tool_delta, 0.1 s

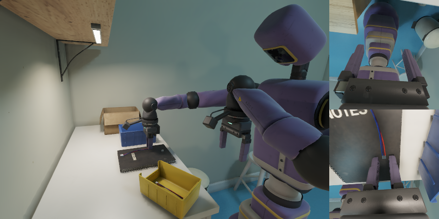R -55 317 630, 0 100 0, -37 0 93, 17. L 200 216 413, 0 100 0, -35 0 94, 68. Camera 349, 1 24 97, 100 -3 0

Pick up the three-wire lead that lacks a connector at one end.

R500500505499500501500 L500500500500500500500
